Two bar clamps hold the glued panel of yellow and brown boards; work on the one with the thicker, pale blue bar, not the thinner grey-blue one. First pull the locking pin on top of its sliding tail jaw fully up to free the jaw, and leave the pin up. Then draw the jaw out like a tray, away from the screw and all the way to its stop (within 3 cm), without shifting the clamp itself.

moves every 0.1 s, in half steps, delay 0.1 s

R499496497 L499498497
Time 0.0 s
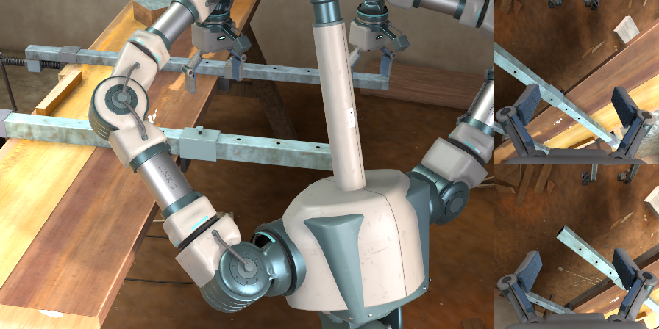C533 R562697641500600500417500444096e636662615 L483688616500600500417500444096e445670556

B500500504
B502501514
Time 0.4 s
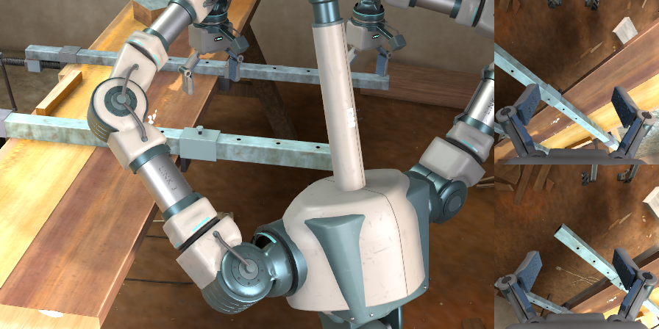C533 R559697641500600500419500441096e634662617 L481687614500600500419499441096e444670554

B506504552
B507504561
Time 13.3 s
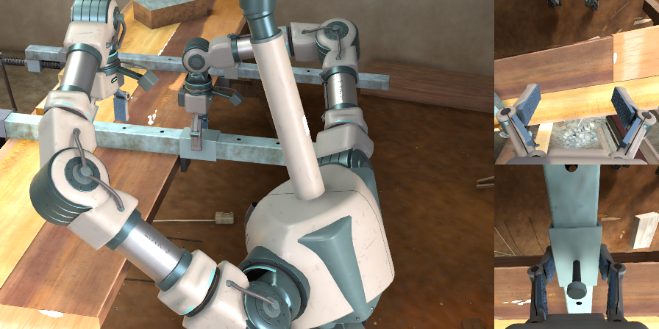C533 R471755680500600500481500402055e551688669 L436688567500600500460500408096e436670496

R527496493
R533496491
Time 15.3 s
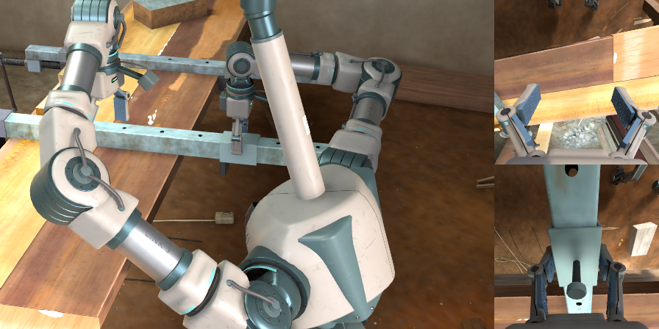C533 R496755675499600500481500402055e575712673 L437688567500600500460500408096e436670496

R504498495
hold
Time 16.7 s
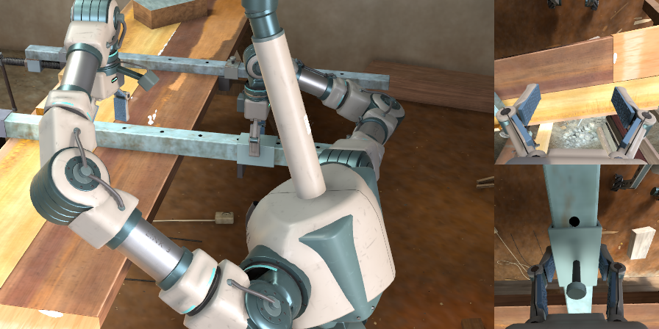C533 R506755673499600500481500402055e578735672 L437688567500600500460500408096e436670495

R519498491e513498495
R529498489e524498491
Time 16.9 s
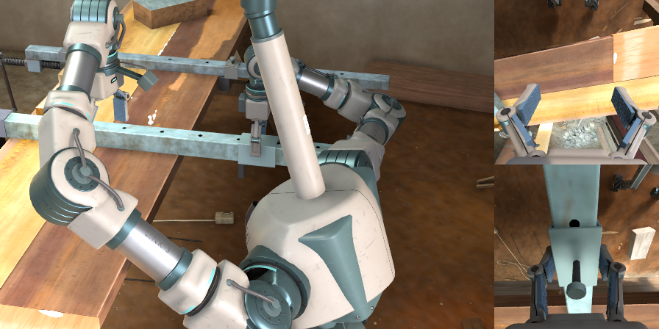C533 R507755673499600500481500402055e579735672 L436688567500600500460500408096e436670495

R534498487e534494487
R532498488e527494488
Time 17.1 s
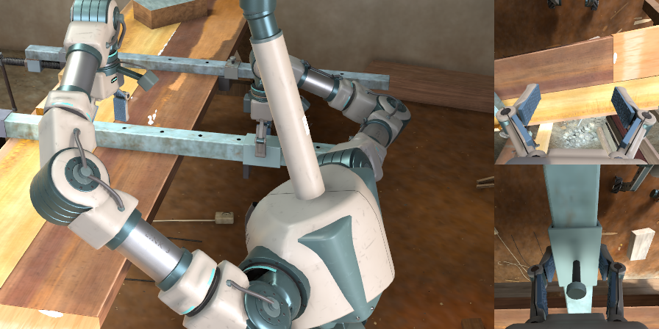C533 R510755672499600500481500402055e582735670 L436688567500600500460500408096e436670496

R524498491e519494491
R512498492
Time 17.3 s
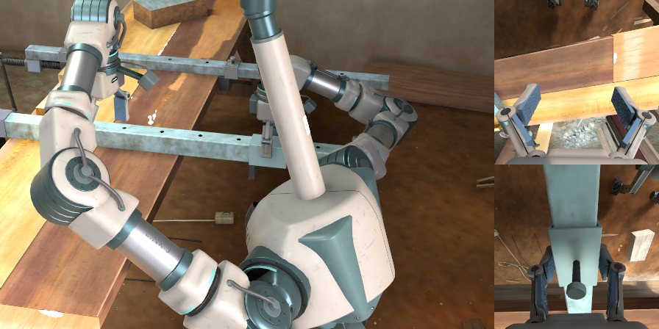C533 R514755672499600501481500402055e585735669 L437688567500600500460500408096e436670496

hold
hold
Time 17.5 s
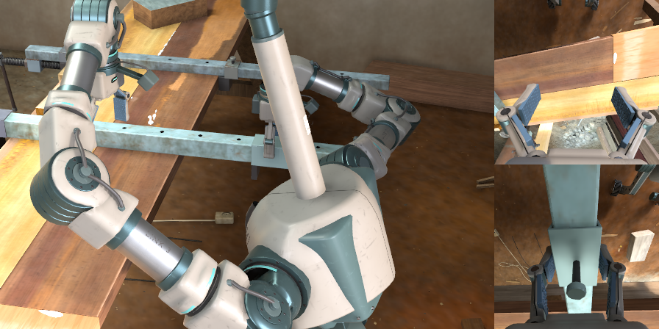C533 R515755672499600501481500402055e587735668 L437688567500600500460500408096e436670495

hold
R508498493
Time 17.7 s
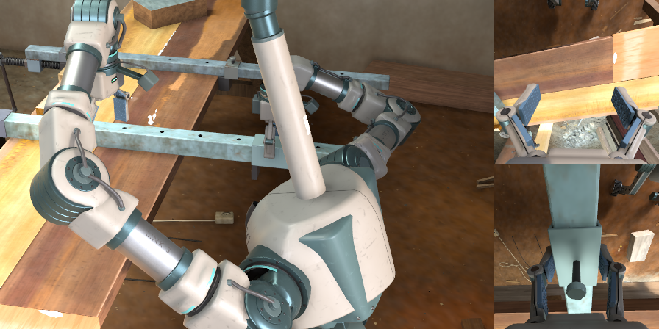C533 R515755672499600501481500402055e587735668 L436688567500600500460500408096e436670495

R517498492e509496495
R525498489e525492489
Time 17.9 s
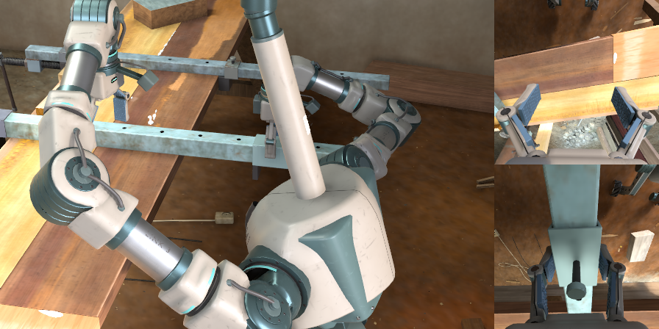C533 R516755671499600501481500402055e587736668 L436688567500600500460500408096e436670495

R529498489e528494486
R526498490e518496489
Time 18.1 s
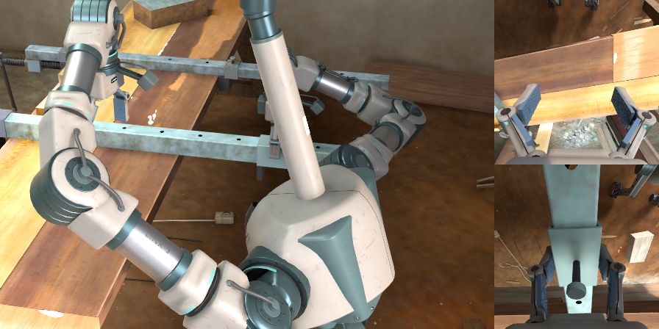C533 R519755671499600501481500402055e590735666 L436688567500600500460500408096e436670496

R519498491e512496492
R510498492e503494497
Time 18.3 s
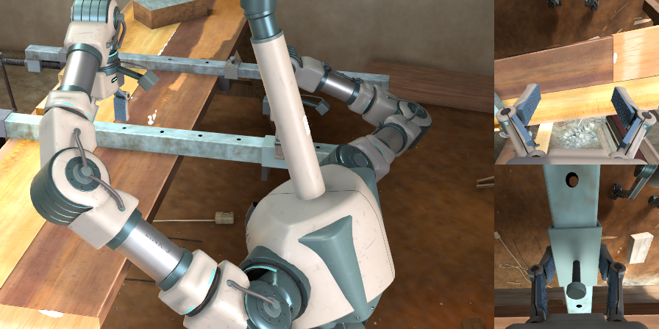C533 R521755670499600501481500402055e593735665 L437687567500600500460500408096e436670496

Re497496501
hold
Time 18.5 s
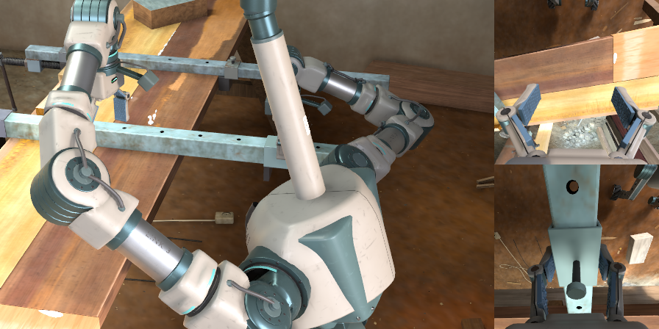C533 R522755670499600501481500402055e594735664 L436688567500600500460500408096e436670496

hold
R508498493
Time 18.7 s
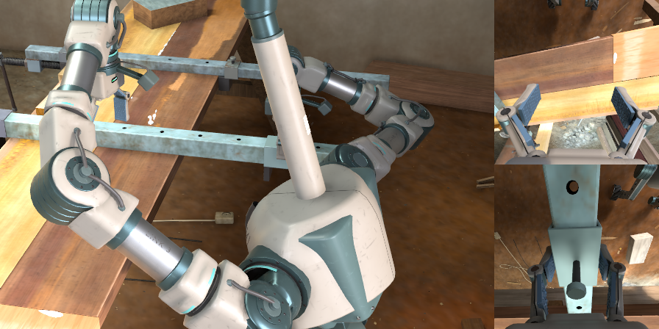C533 R522755670499600501481500402055e594735664 L437688567500600500460500408096e436670496

R517498492e510496493
R525498489e524492487
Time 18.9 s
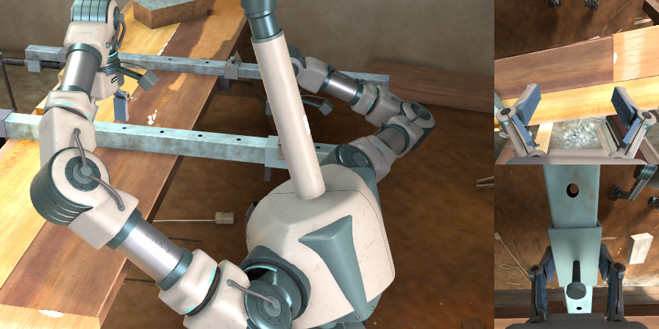C533 R523755670499600501481500402055e594736664 L436688567500600500460500408096e436670495

R529498489e527494484
R526498490e517494486
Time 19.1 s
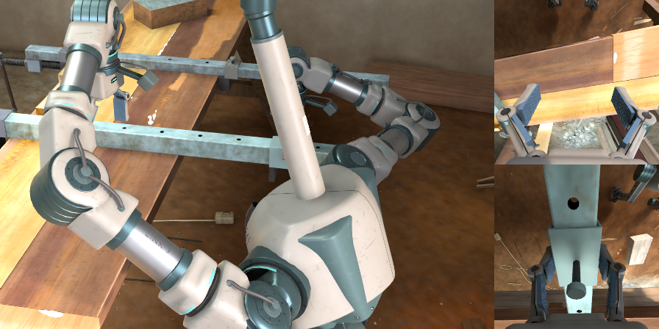C533 R526755669499600501481500402055e597735662 L436688567500600500460500408096e436670495

R519498491e516498490
hold
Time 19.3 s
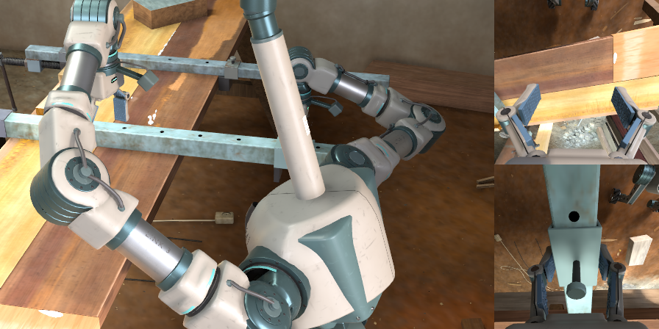C533 R528755669499600501481500402055e600735660 L436687567500600500460500408096e436670496

hold
hold
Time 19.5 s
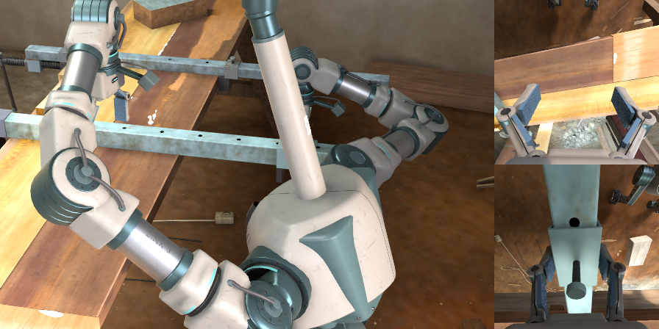C533 R529755669499600501481500402055e601735659 L437688567500600500460500408096e436670495

hold
R507498494
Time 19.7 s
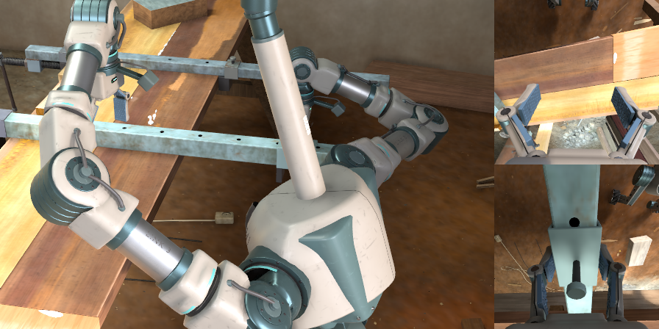C533 R529755669499600500481500402055e601735659 L437688567500600500460500408096e436670496

R514498493e512496492
R524498491e517494486
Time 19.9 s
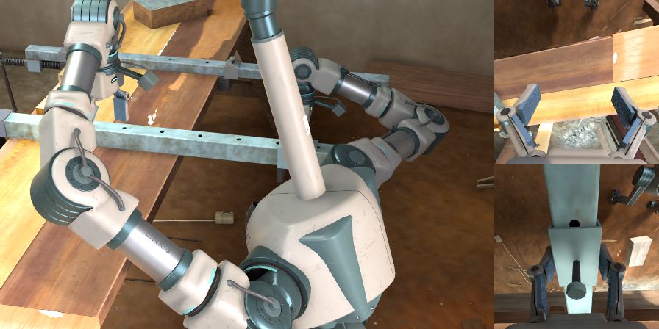C533 R530755669499600500481500402055e601736659 L436688567500600500460500408096e436670496

R529496489e521496483
R526496490e520496485
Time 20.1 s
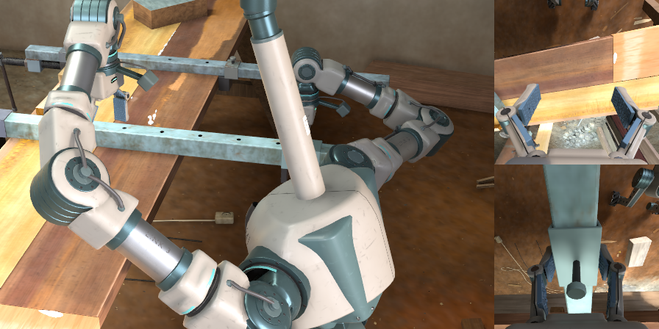C533 R533755668499600500481500402055e604735657 L436688567500600500460500408096e436670496

R519496491e514496489
R510496493
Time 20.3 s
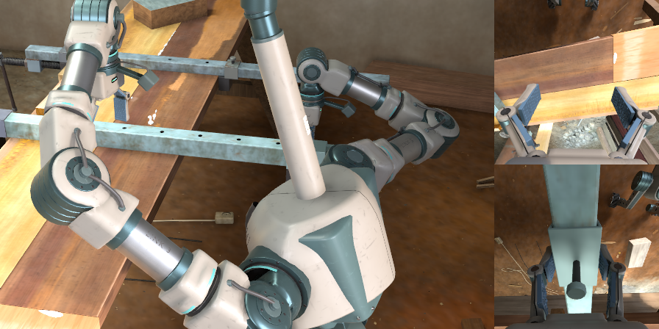C533 R536755668499600500481500402055e606736655 L437688567500600500460500408096e436670496

hold
hold
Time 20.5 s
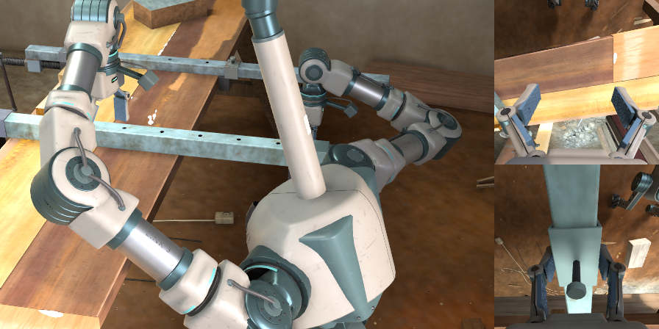C533 R537755667499600500481500402055e607736653 L437688567500600500460500408096e436670496

R509496495
R517496492e510498492
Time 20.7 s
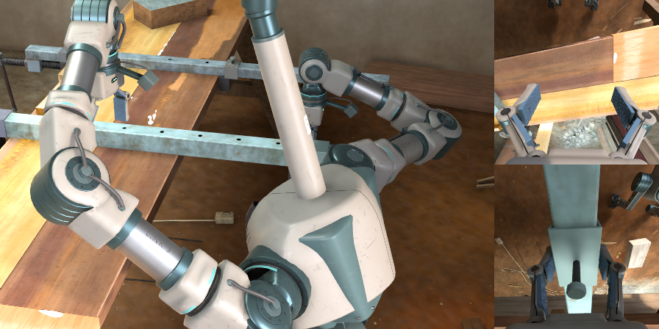C533 R537755667500600500481500402055e607736653 L436688567500600500460500408096e436670495

R526498492e519494482 Le501500507
R530498492e521496479
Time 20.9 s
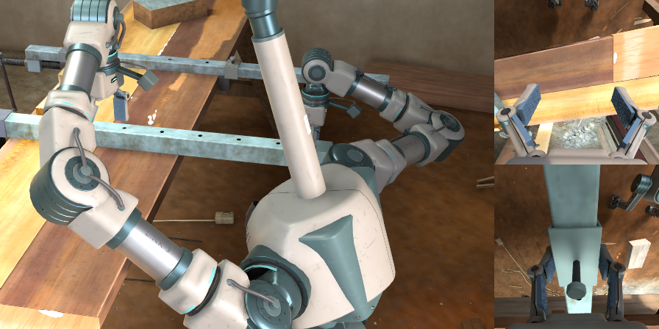C533 R539755667500600500481500402055e609736652 L436687567500600500460500408096e436670495

R526496492e517496481
R519496493e512496488
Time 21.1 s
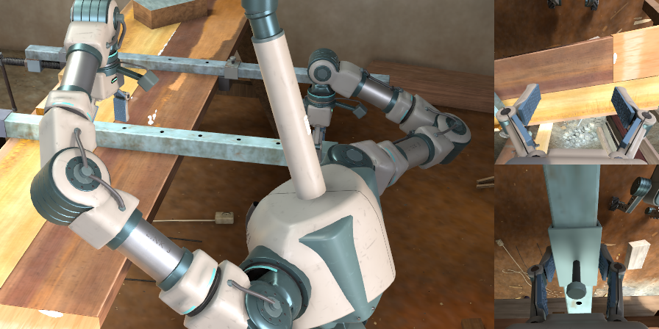C533 R542755666499600500481500402055e611736649 L436688567500600500460500408096e436670495

R514496493e508498493
hold
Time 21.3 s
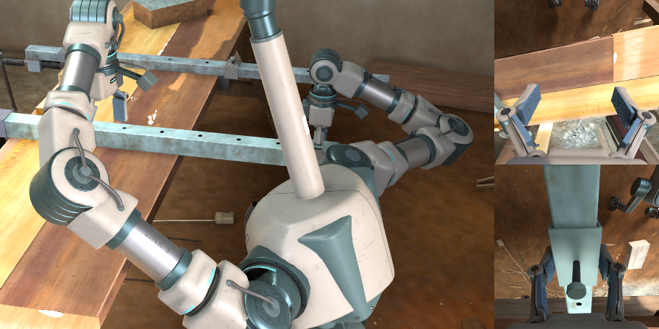C533 R542755666499600501481500402055e613736648 L436688567500600500460500408096e436670495

hold
hold
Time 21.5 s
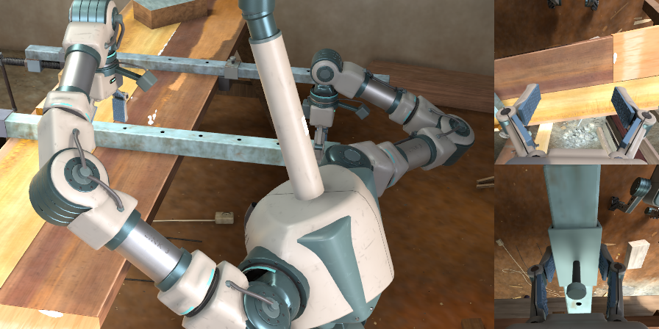C533 R543755666499600501481500402055e613736647 L436688567500600500460500408096e436670495

R506496496499500497527
R503496497
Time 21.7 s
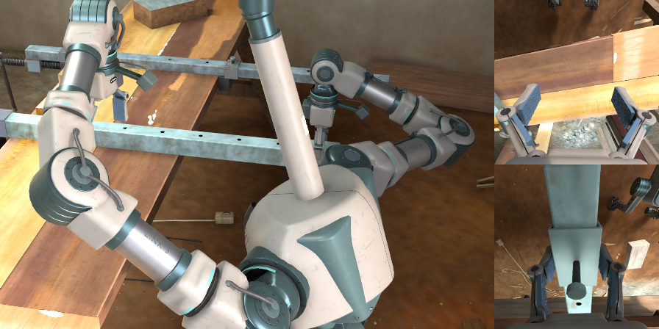C533 R543755666499600501481500402055e613736647 L436688567500600500460500408096e436670496

R501496498
hold
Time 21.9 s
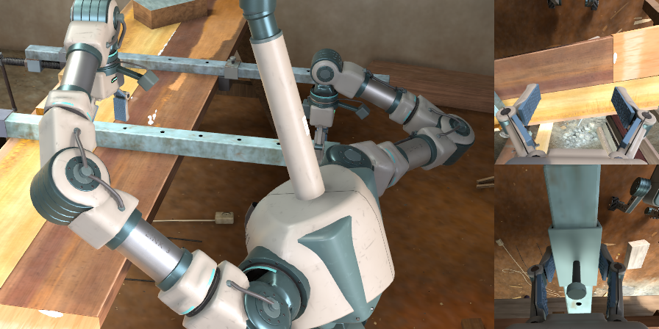C533 R543755666499600501481500402055e613736647 L437688567500600500460500408096e436670496

hold
R501496498
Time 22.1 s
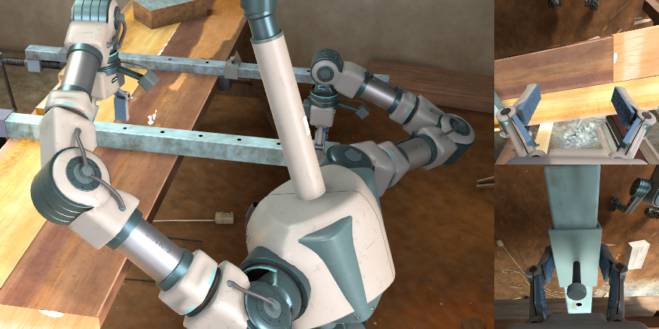C533 R543755666499600500481500402064e613735647 L437688567500600500460500408096e436670496

hold
hold
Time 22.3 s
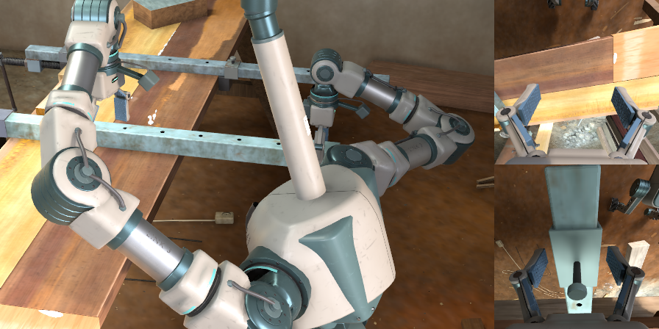C533 R543755666500600500481500402082e613735648 L437688567500600500460500408096e436670496

hold
hold
hold
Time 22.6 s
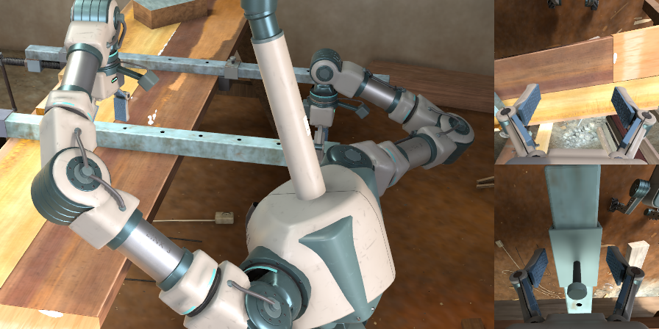C533 R543755666500600500481500402082e613735648 L437688567500600500460500408096e436670496

hold
R499490497
R499480497e494486508
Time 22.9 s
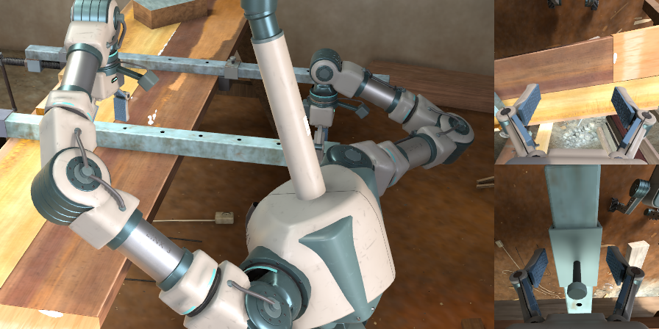C533 R543754666500600500481500402082e613735648 L437688567500600500460500408096e436670496

R501466498e497470507
R501456498e497458507
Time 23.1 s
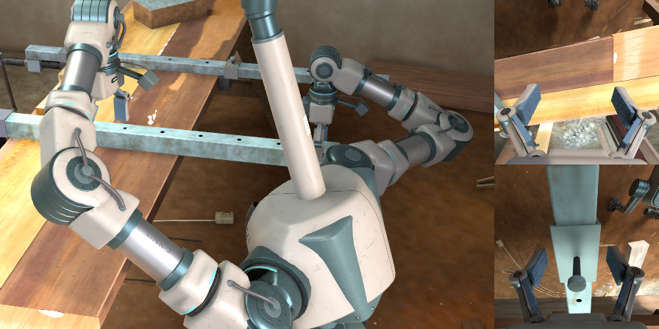C533 R543752666500600500481500402082e612734648 L436688567500600500460500408096e436670496

R499446497502500505500e498466505
R499440497503500512500e500476500
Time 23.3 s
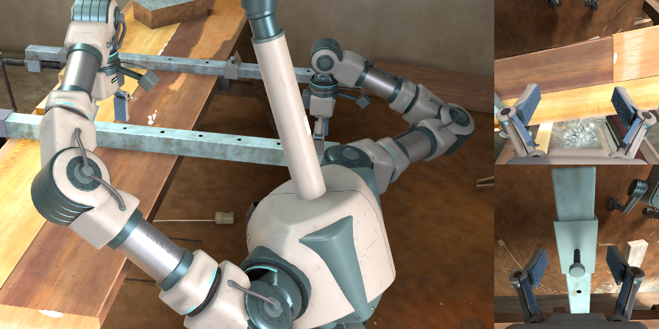C533 R543747666499600500481500402082e612730649 L437688567500600500460500408096e436670496

R501434498504500520500e504486495
R501430498504500524500e503498497
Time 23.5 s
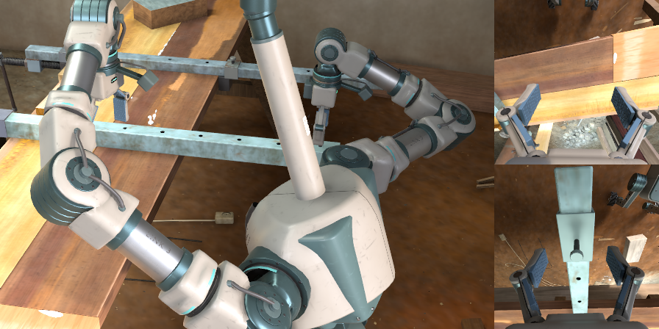C533 R542740666494600502481500402082e613727649 L436688567500600500460500408096e436670496

R499430497505500528500e500506500
R497430497506500531500e500510500
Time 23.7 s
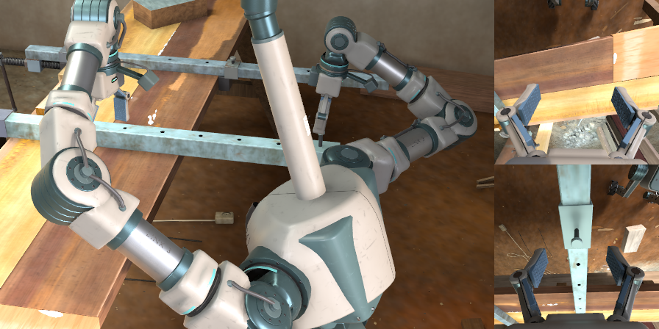C533 R542733666484599504481500402082e613727648 L437688567500600500460500408096e436670496

R498436499506500529500
R499442497505500527500
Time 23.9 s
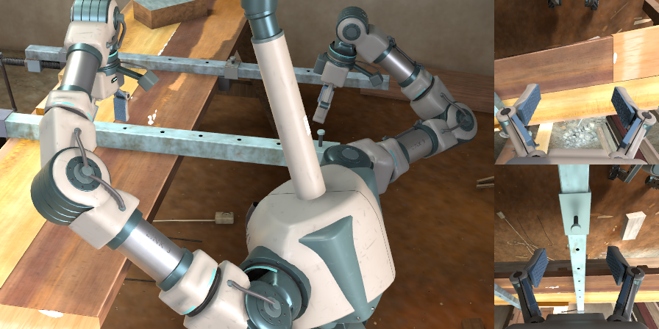C533 R542726666472596506481500402082e613728648 L436688567500600500460500408096e436670496

R499454497503500521500
R501466498501500516500
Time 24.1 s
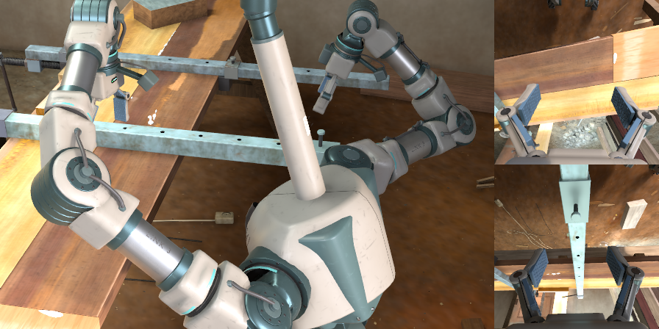C533 R542720666463593507481500402082e613729648 L436688567500600500460500408096e436670496

R501482498
R499492497501500503500
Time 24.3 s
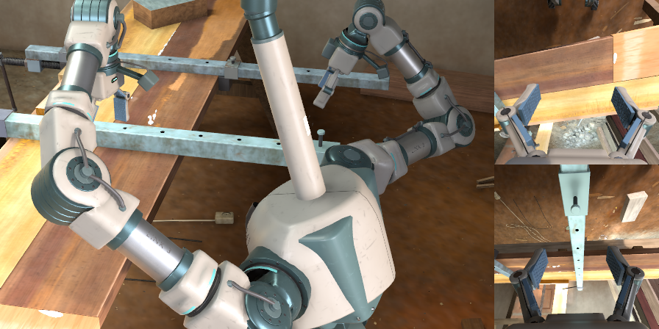C533 R542717666459591508481500402082e613729649 L437688567500600500460500408096e436670496

hold
hold
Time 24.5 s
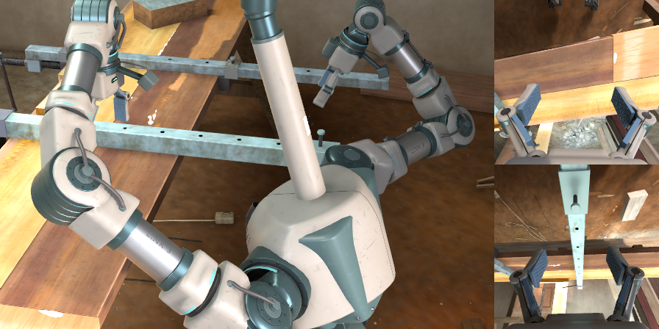C533 R542717666459591508481500402082e612729649 L436688567500600500460500408096e436670496

hold
hold
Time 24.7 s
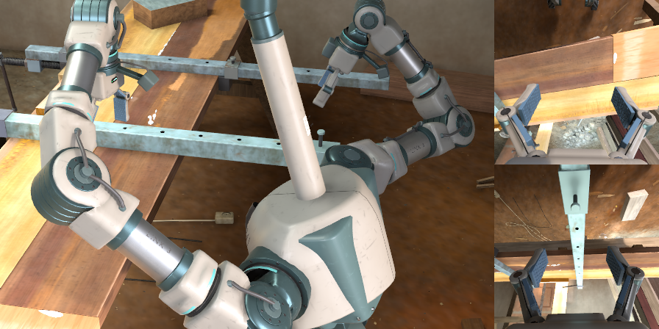C533 R542717666459591508481500402082e612729649 L437688567500600500460500408096e436670496

hold
hold
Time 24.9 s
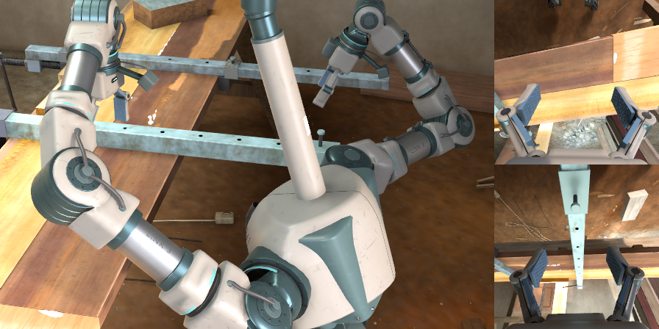C533 R542717666459591508481500402082e612729649 L437688567500600500460500408096e436670496

hold
hold
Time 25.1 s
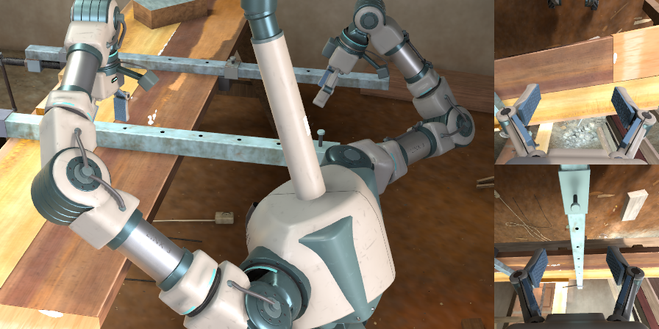C533 R542717666459591508481500402082e612729649 L437688567500600500460500408096e436670496

done
